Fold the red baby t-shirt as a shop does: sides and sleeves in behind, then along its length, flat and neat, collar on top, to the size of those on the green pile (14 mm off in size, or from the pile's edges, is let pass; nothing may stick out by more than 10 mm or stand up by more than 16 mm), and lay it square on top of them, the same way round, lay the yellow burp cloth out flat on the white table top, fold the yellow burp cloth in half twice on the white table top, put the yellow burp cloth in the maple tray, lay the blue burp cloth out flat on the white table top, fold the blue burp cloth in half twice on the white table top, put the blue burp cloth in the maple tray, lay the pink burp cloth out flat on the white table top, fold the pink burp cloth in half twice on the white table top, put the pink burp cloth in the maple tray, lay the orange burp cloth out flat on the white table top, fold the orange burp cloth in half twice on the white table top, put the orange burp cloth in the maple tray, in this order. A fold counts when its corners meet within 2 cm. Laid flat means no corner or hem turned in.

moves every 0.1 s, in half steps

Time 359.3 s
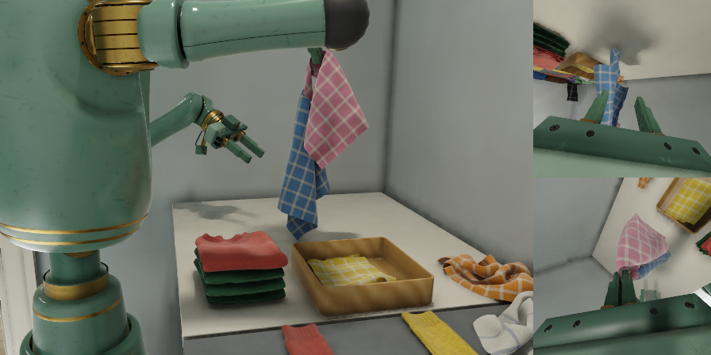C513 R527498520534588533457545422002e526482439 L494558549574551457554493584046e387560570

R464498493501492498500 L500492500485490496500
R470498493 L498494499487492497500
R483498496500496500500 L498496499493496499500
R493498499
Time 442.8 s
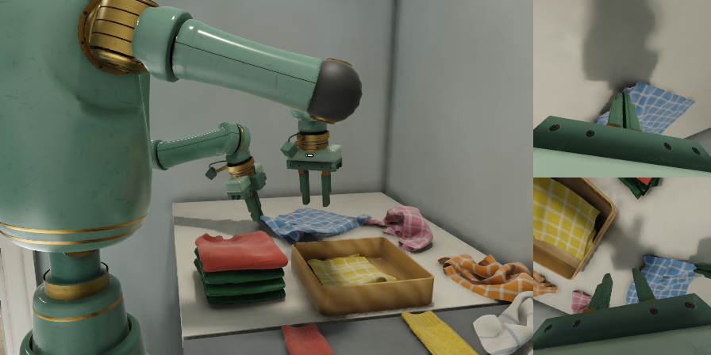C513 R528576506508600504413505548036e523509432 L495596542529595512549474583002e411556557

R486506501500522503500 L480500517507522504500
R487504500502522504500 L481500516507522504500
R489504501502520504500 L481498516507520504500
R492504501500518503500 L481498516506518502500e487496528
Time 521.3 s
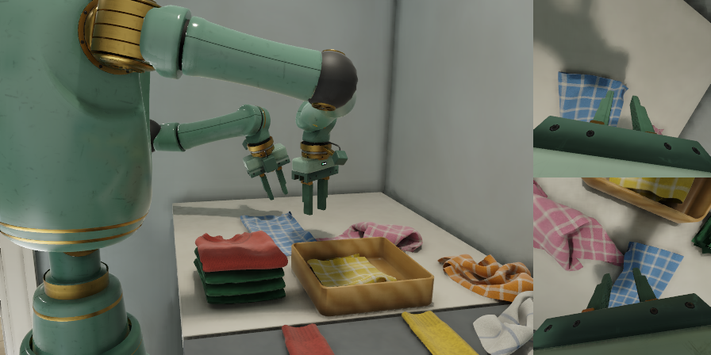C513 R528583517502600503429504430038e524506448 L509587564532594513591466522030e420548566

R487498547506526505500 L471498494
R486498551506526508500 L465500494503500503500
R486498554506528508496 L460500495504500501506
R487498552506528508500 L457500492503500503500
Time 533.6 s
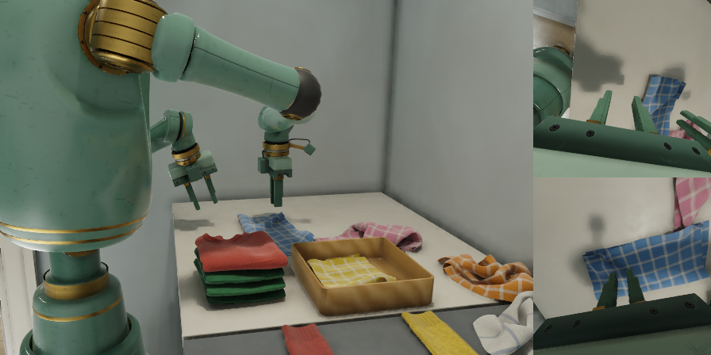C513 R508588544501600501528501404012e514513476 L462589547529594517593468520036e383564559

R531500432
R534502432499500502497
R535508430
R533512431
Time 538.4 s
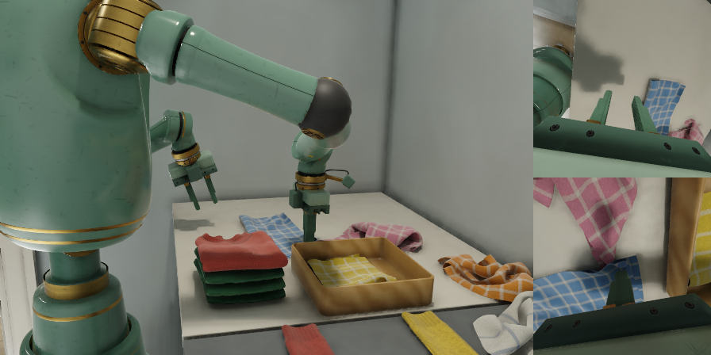C513 R524598508499600500528500404000e522516441 L462589547529594517593468520036e383564559

R500490500500506500500
R500492500500516500500
R501494498498526499514
R501494498498530499507
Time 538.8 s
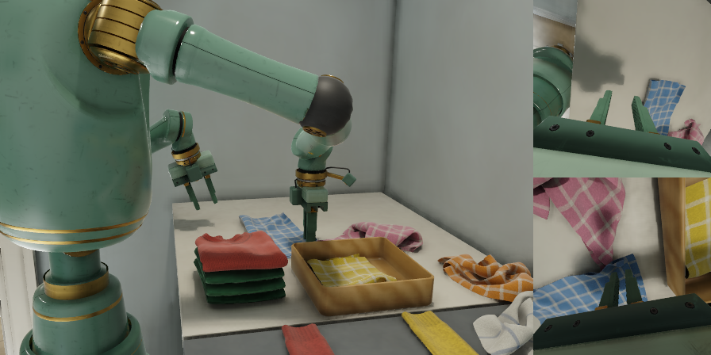C513 R525597508500600500514500401012e522515440 L462589547529594517593468520036e383564559

R503494500500532500500
R504494498500534500500
R504494498500534500506
R504496498500534500500
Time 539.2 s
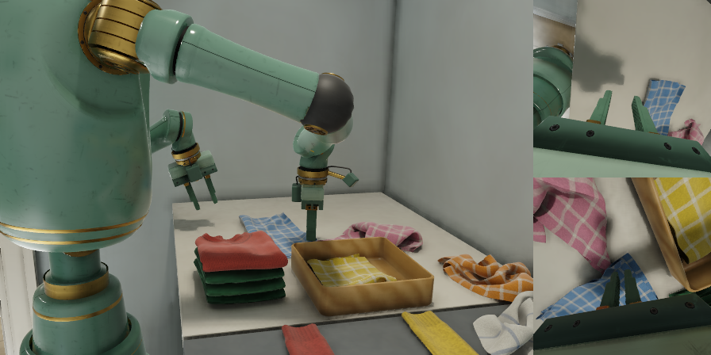C513 R526596507500600500488500401010e522514440 L462589547529594517593468520036e383564559

R506496500500534500500
R506496500500536500500
R507496498500536500505
R506498500500534500500
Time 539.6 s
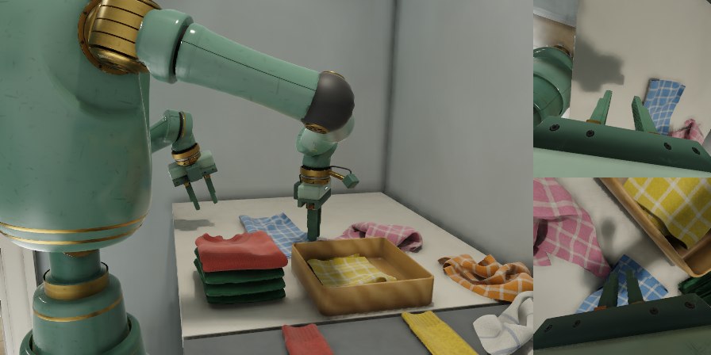C513 R527595507500600500461500408015e522514440 L462589547529594517593468520036e383564559

R504500498498534499500
R503500500498536499500
R503498500500536500504
R503498497500534500500
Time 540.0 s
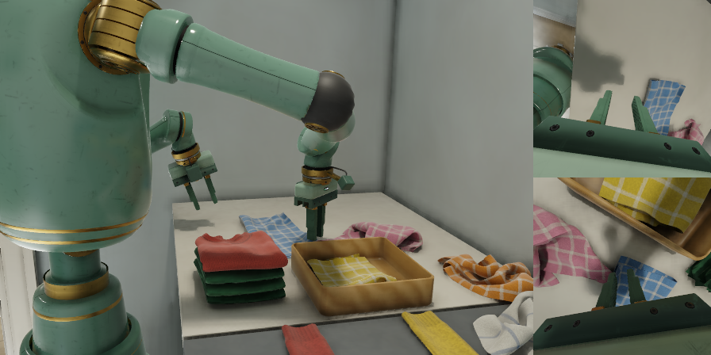C513 R528595507500600499438500422019e523514440 L462589547529594517593468520036e383564559

R504500498501534498500
R504502498500532500500
R503502497500532500500
R501502498500530500500
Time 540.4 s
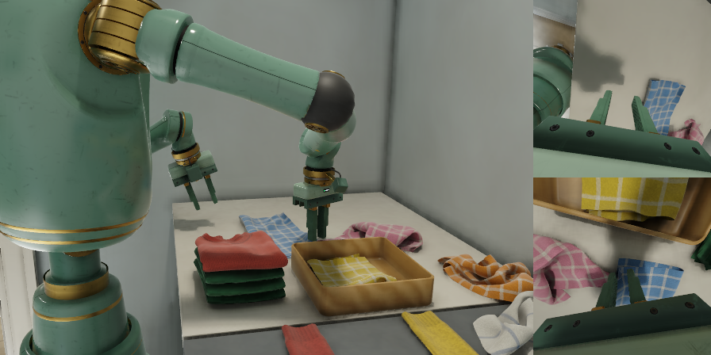C513 R529596506500600500420500440019e523514440 L462589547529594517593468520036e383564559

R501502498500530500500
R500502500500528500500
R500502500500526500500e502494504
R501502498500524500500
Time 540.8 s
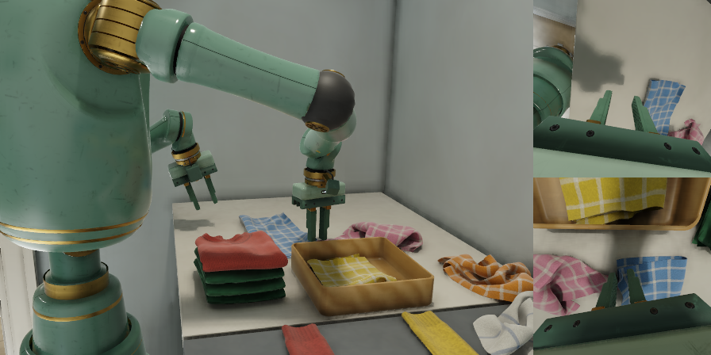C513 R529596506500600500409500459019e523513440 L462589547529594517593468520036e383564559

R503502500500522500507
R501504498500518500500
R501502498500516500500
R501500498500510500500
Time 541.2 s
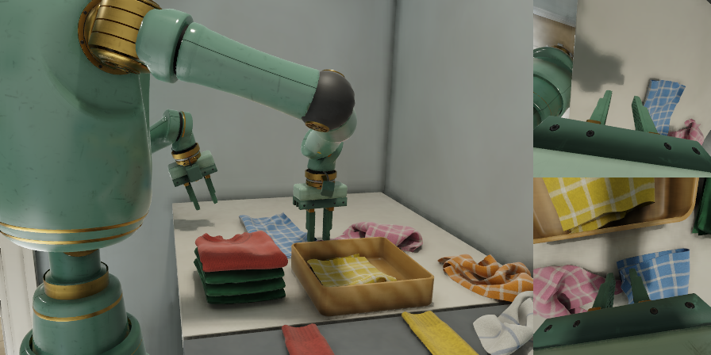C513 R530597506500600499404500472026e523513440 L462589547529594517593468520036e383564559

hold
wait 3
R497504500
R497506503
R497508503
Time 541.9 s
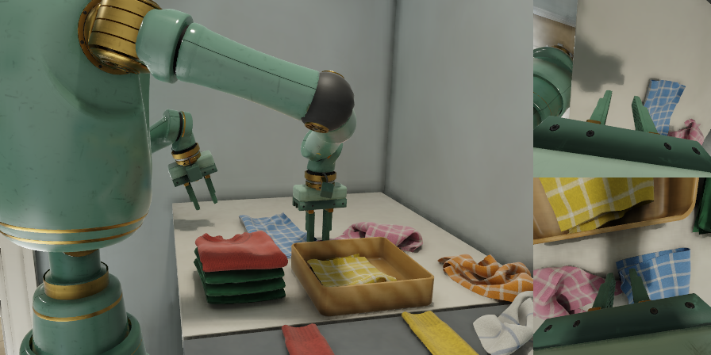C513 R529598506500600499404500472026e522514441 L462589547529594517593468520036e383564559

R497510503501500498500
R497512503
R497510503
R497508503
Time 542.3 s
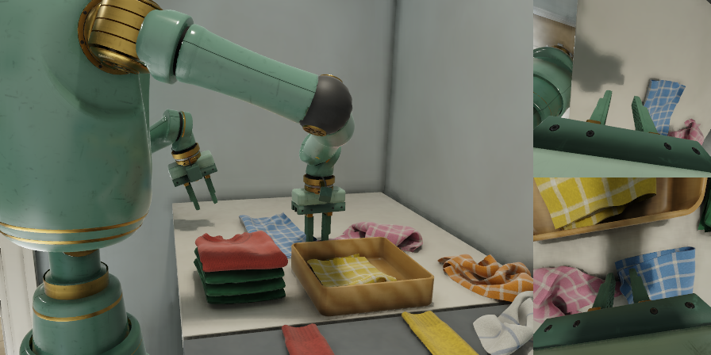C513 R529600507500600500404500472026e522515442 L462589547529594517593468520036e383564559

R496508502
hold
hold
hold
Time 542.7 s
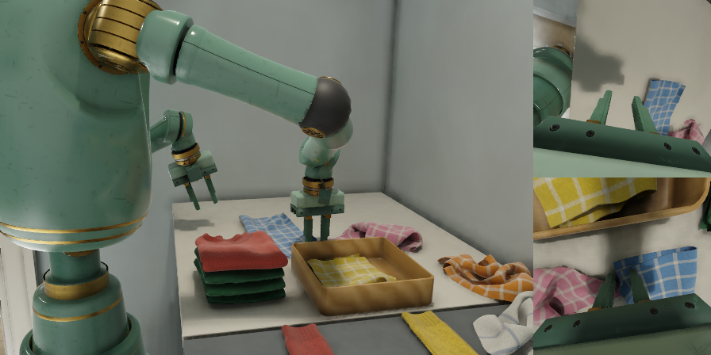C513 R529602507500600500404500472026e522516442 L462589547529594517593468520036e383564559

R502498501500500500495
R504498501500500500490
hold
R502498501500500500495
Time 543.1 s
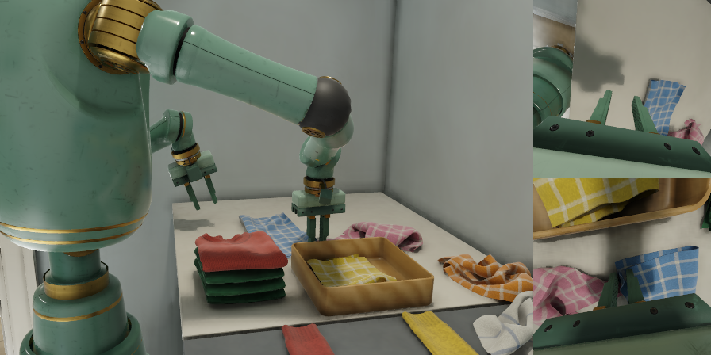C513 R529601508500600500404500472011e522516442 L462589547529594517593468520036e383564559

R502500501
R503500500500500500494
R503500500500500500494
R503500500
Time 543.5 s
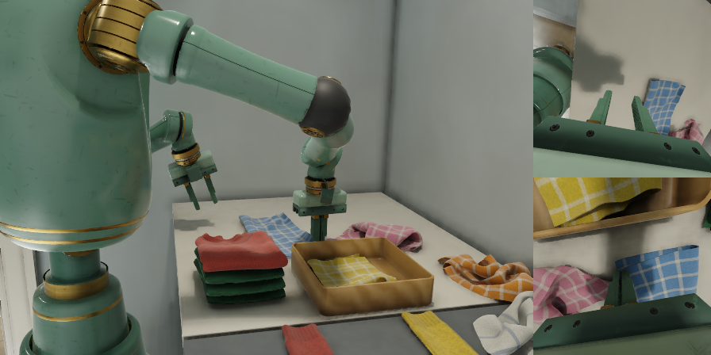C513 R530601508500600500404500472002e522516443 L462589547529594517593468520036e383564559

hold
hold
R500500500
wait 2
R498494499
R497486497
R495482496
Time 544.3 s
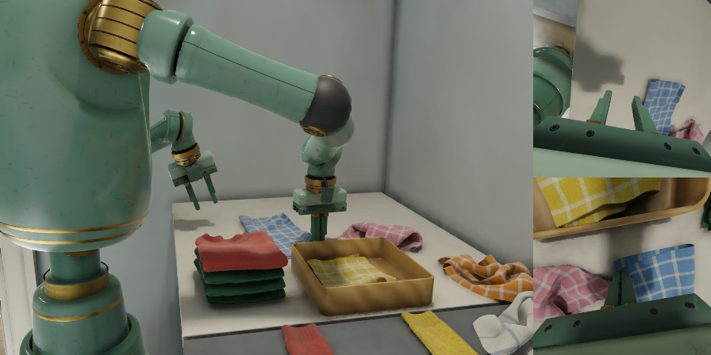C513 R530600508500600500404500472002e522515442 L462589547529594517593468520036e383564559

R495482496
R495484496
R500486494
R501492490
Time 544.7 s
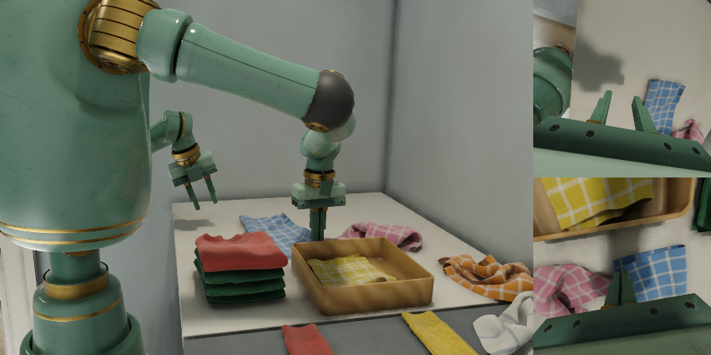C513 R529597507500600500404500472002e523513440 L462589547529594517593468520036e383564559

R503498484
R504502483
R504502483
R505504488
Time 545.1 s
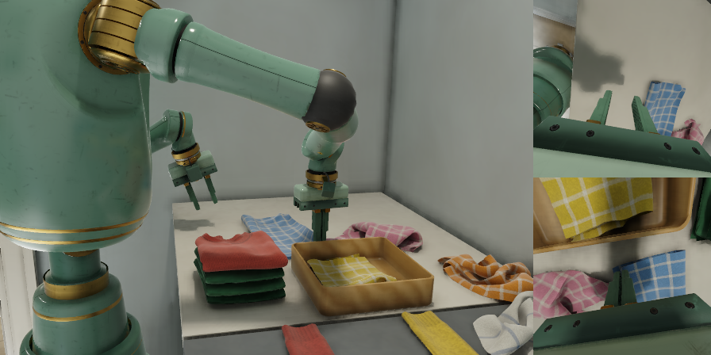C513 R530597503500600500404500472002e523513437 L462589547529594517593468520036e383564559

R504508495
R504510498
R503510500
hold
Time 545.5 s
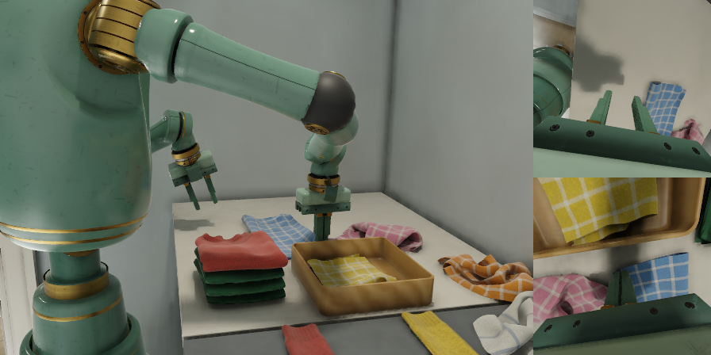C513 R531599502500600500404500472002e522514437 L462589547529594517593468520036e383564559

hold
hold
R500504500
R500508500501500498509
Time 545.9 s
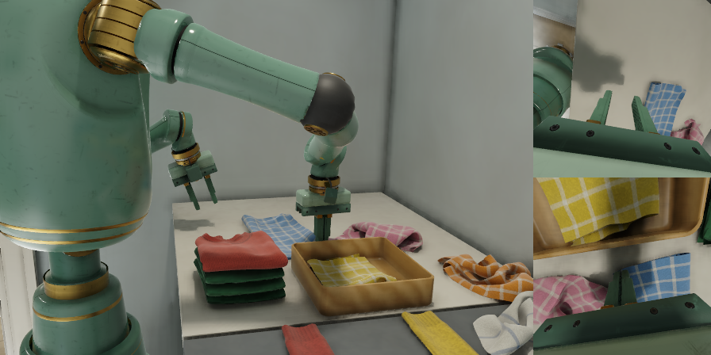C513 R531599502500600500404500472002e522514437 L462589547529594517593468520036e383564559

R503506503
R506502502500500500512
R512500505
R517500504
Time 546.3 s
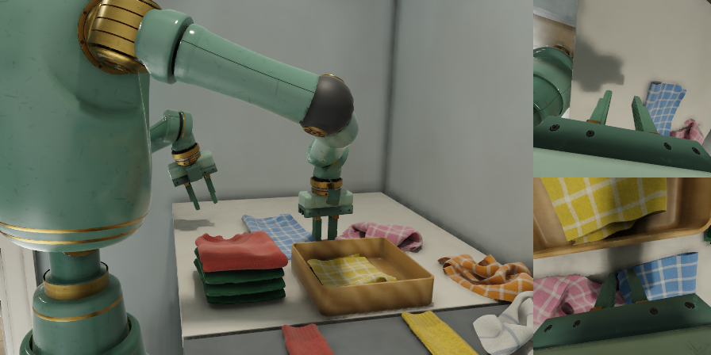C513 R533601503500600500404501472022e522515438 L462589547529594517593468520036e383564559

R523500504
R525500505
R519494506
R515486504
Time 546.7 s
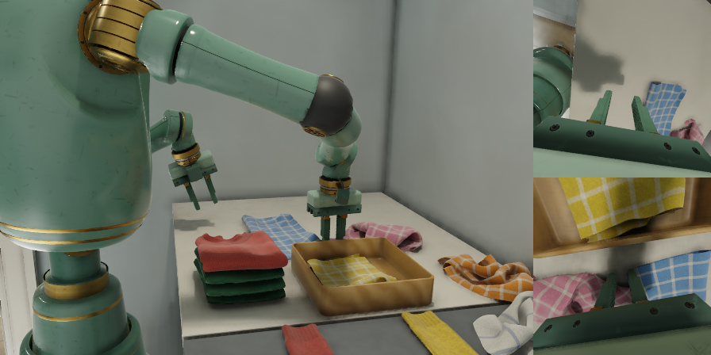C513 R538600504500600500404500472022e522515440 L462589547529594517593468520036e383564559

R513478503
R509474505
R501478508500494500500
R494482510500486500500
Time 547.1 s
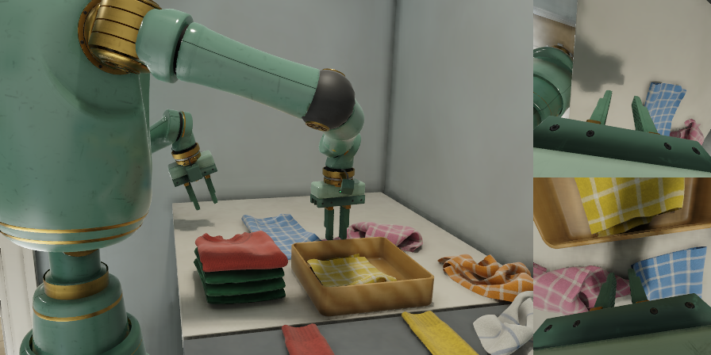C513 R539595506501600500405501469022e523513441 L462589547529594517593468520036e383564559

R490482512500482500500
R490482515500478500500
R487480518501476498500
R485478521501476498505
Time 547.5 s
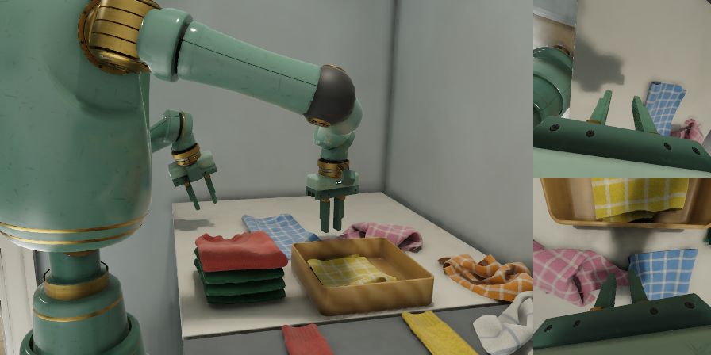C513 R537591510501600501412502453025e523512442 L462589547529594517593468520036e383564559

R483478523498474499500
R481480523498472499500
R478484526500472500500
R478486529500470500500e501490524
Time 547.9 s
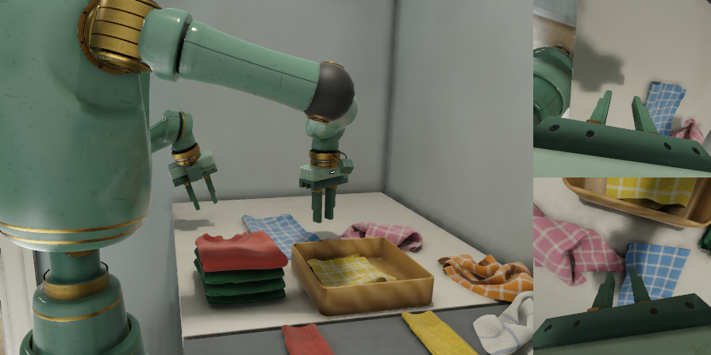C513 R532587515501600501424502435027e523510446 L462589547529594517593468520036e383564559

R479488532501468498500
R477492533501468498504
R473496535500468500500
R473500535498466499500
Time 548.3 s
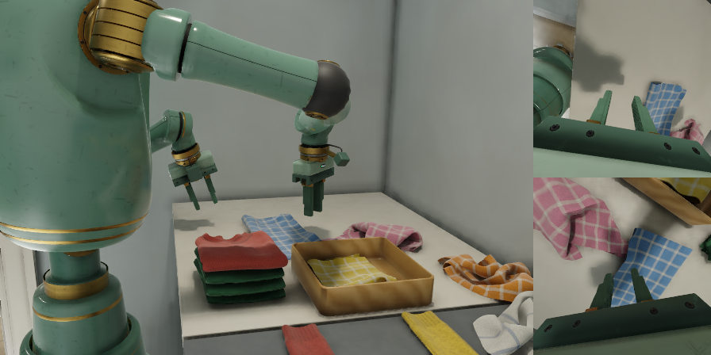C513 R527586523502600501443502418031e523510452 L462589547529594517593468520036e383564559

R472500536498466499500
R469500537500466500500
R470500535500466500500
R471500538500466500500
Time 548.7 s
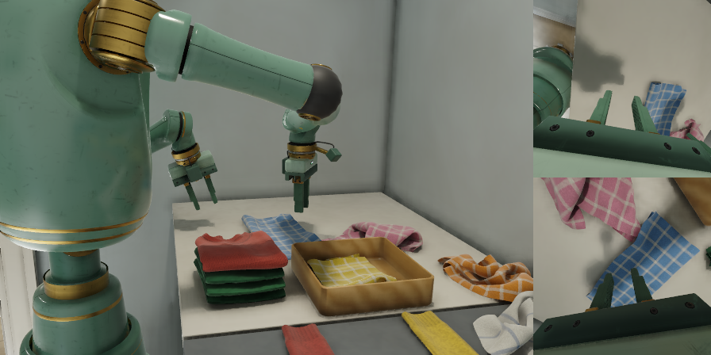C513 R521586531502600501467502406031e521511460 L462589547529594517593468520036e383564559

R469500539500468500500
R468500541500468497500
R467498543500468497500
R469500542500470500500
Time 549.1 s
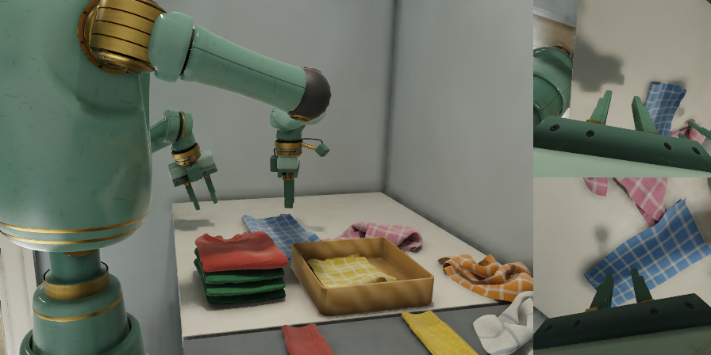C513 R514586540502600501491501400031e517513469 L462589547529594517593468520036e383564559

R469502542500470500500
R467502543500472500507
R466502540501474498500
R468504538501476498500
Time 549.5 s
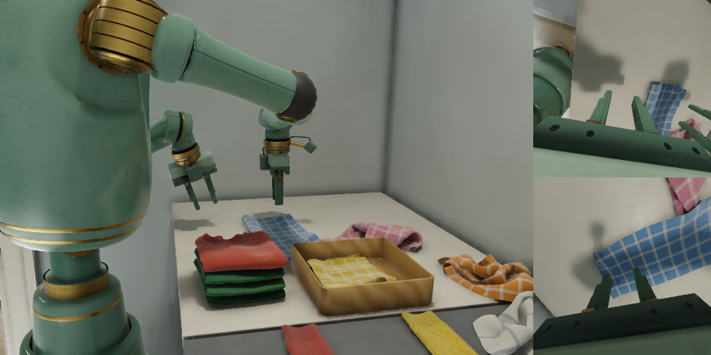C513 R507587550502600501513501401038e512514478 L462589547529594517593468520036e383564559

R468510538500476500500
R469518537500478500500
R470522535501482498500
R475520529501486498500
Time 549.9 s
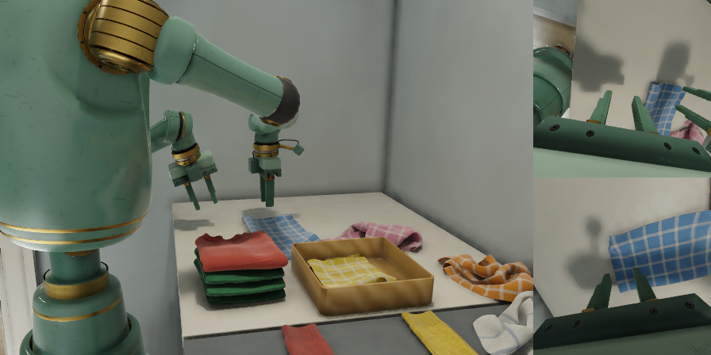C513 R500591558502600501528501404038e505517486 L462589547529594517593468520036e383564559

R484512516500490500500
hold
R500498500
hold
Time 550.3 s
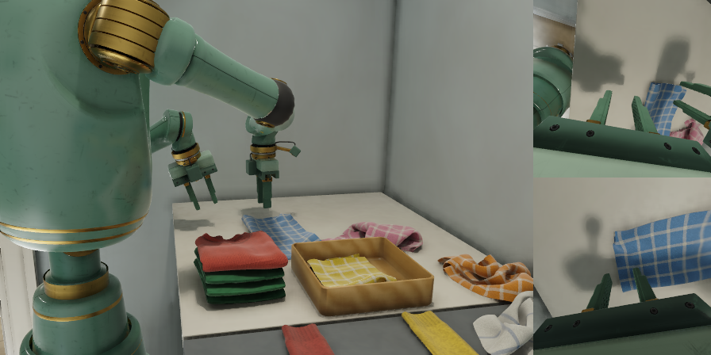C513 R499592559502600501531501405038e502518489 L462589547529594517593468520036e383564559

R503498500501500498490
R519500506501500496500
R538500508501500493478
R546500510503500490500
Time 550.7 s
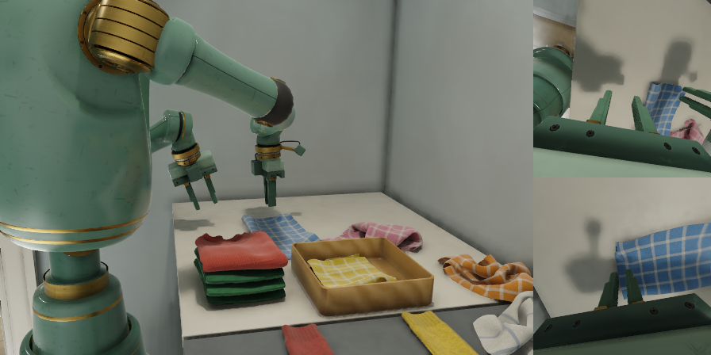C513 R505592560506600502531500405014e502518489 L462589547529594517593468520036e383564559

R552504510505498488486
R549508510505498488500
R542512509505498488500
R530520507
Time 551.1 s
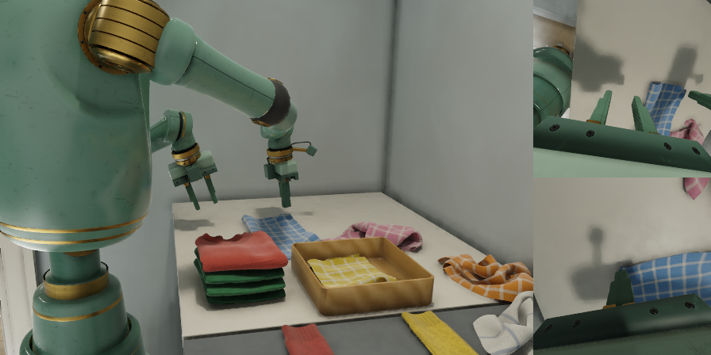C513 R515595563514599505532500405000e500518491 L462589547529594517593468520036e383564559

R519526506
R509518502
hold
R501500498
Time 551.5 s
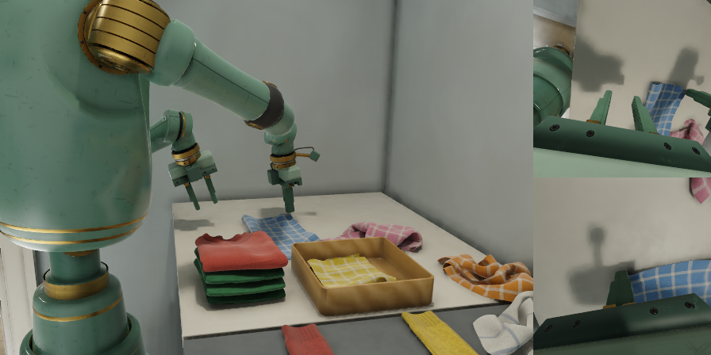C513 R517598563514599505533500405000e497520493 L462589547529594517593468520036e383564559

hold
hold
R500504500
R500508500
R500512500
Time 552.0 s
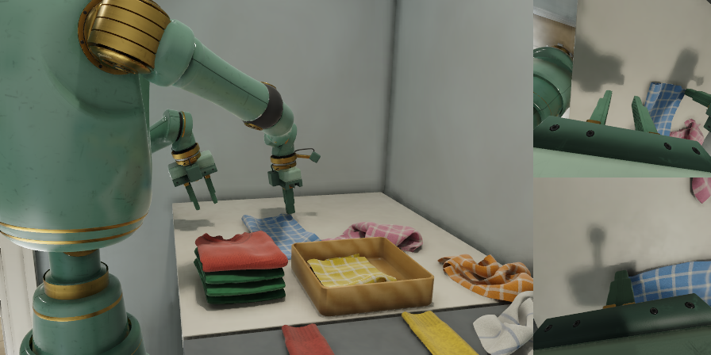C513 R517599563514599505532500405000e497520493 L462589547529594517593468520036e383564559

R500514500
R500514500
R501512498
R500506500
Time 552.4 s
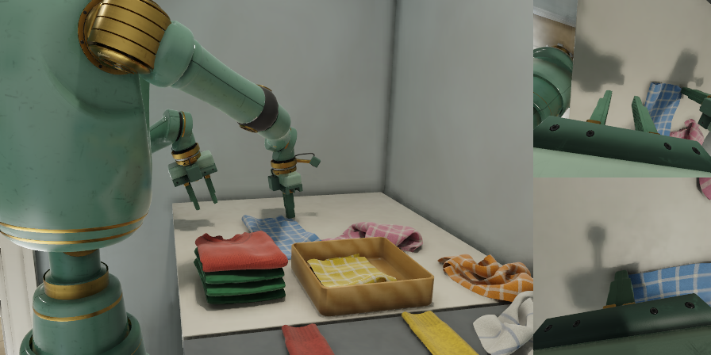C513 R517602563514599505532500405000e494522494 L462589547529594517593468520036e383564559

R500502500
hold
hold
R499500502
R496500505
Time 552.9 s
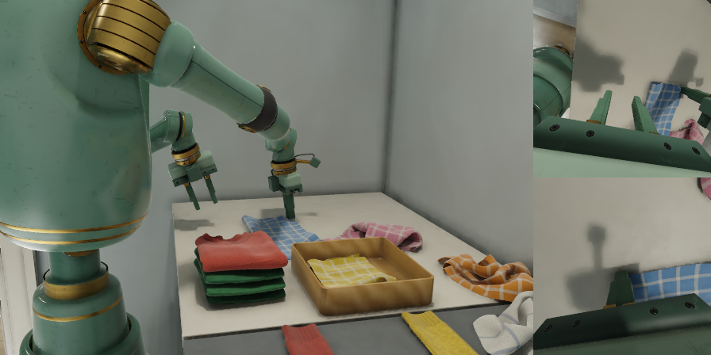C513 R517602563514599505532500405000e494522495 L462589547529594517593468520036e383564559

R495502506
R495502506
R495500506
R495500503
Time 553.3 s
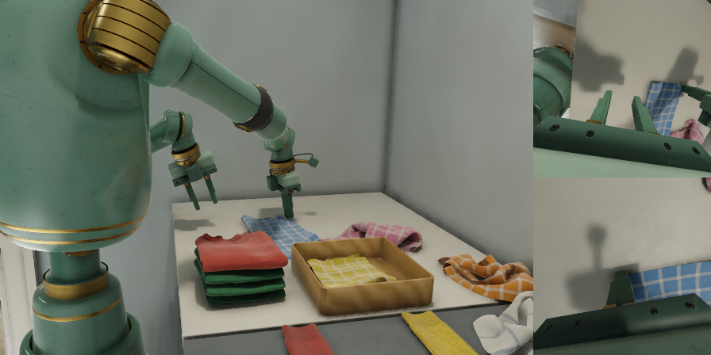C513 R516602565514599505532500405000e492522496 L462589547529594517593468520036e383564559

R496500502
hold
hold
R500488500
R500476500500500500514
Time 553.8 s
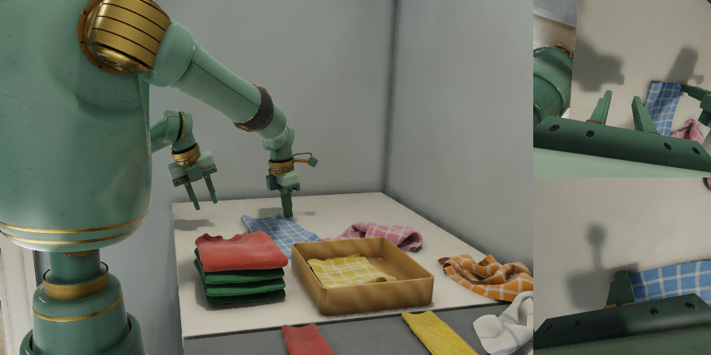C513 R516601565514599505533500405000e493521496 L462589547529594517593468520036e383564559

R500470500499500502509
R496472499497500503519
R480474496498502506500
R467476490499502507525
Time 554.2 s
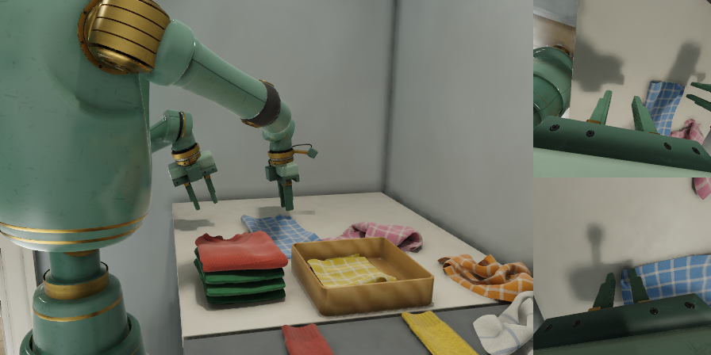C513 R514595565512599504532500405026e496519494 L462589547529594517593468520036e383564559

R461482488498500509500
R458492488496500507500
R458500488496500507500
R462506489496500507500
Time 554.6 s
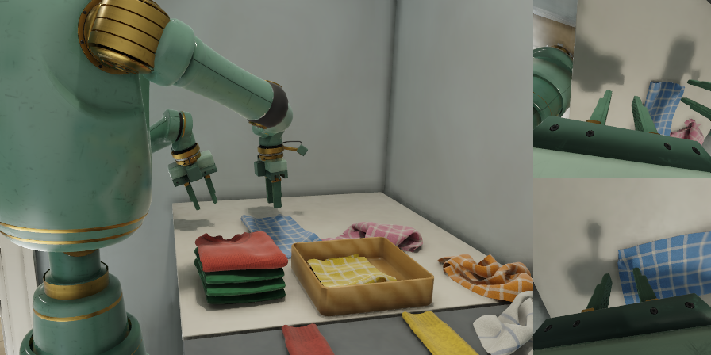C513 R506593563507600503532500405039e499520491 L462589547529594517593468520036e383564559

R469508490498500506500
R474506491499500504500
R484504494
hold
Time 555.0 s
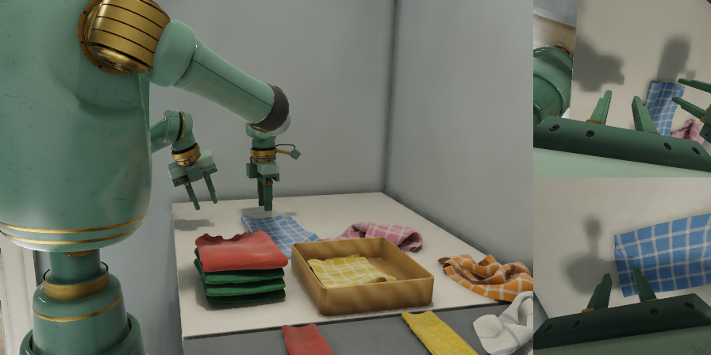C513 R500595560504600502532500405039e500521490 L462589547529594517593468520036e383564559

hold
hold
R500504500499502502500
R500512500
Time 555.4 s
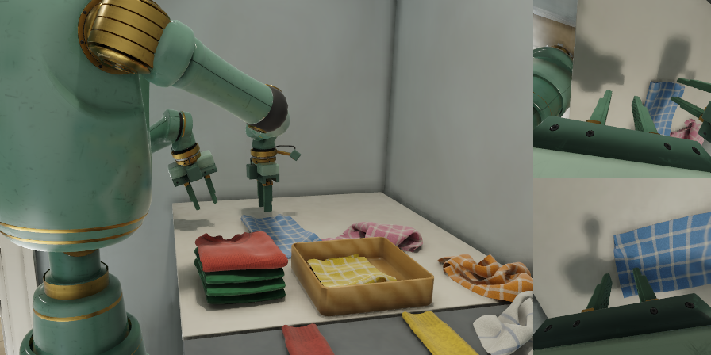C513 R500595561503600501531500405039e499521490 L462589547529594517593468520036e383564559

R500518500500504500500
R502520501500506500500
R503522503500506500500
R503524503502504501500
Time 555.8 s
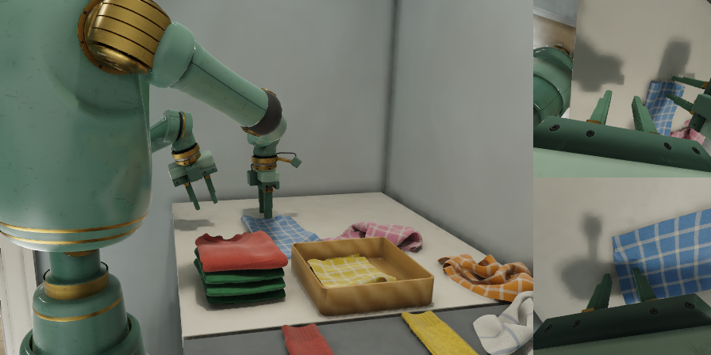C513 R500600561502600501527500404039e496523492 L462589547529594517593468520036e383564559

R502522501502504501500
R502518501500504500500
R500514500
R500512500500502500500
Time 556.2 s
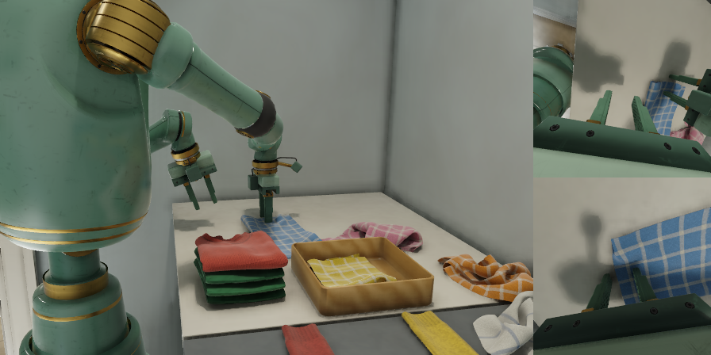C513 R500603561502600500525500403039e494524493 L462589546529594517593468520036e383564559

R500508500
R501506498
R500504500
hold
R500502500
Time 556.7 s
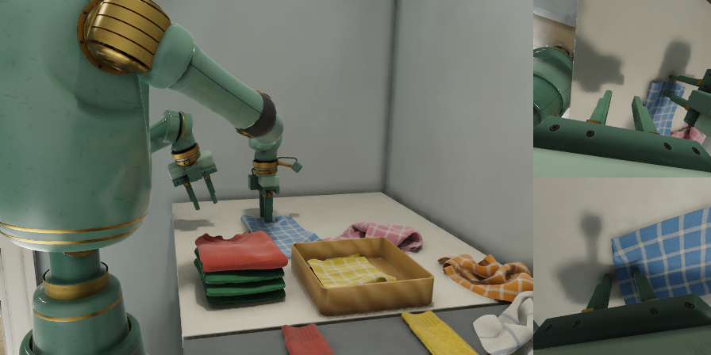C513 R500603561502600500525499403039e494524493 L462589547529594517593468520036e383564559

hold
R500504497503500500495
R501504496
R501504496500500500496
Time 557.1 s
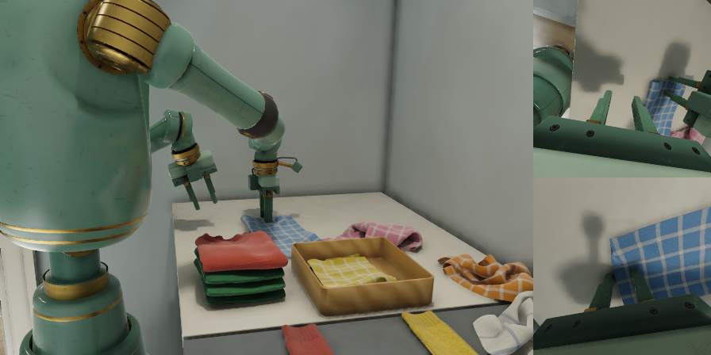C513 R501603561502600501525500403030e495525492 L462589547529594517593468520036e383564559

R501504493
R501502493500500500496
R501504493
R502504494500500500495
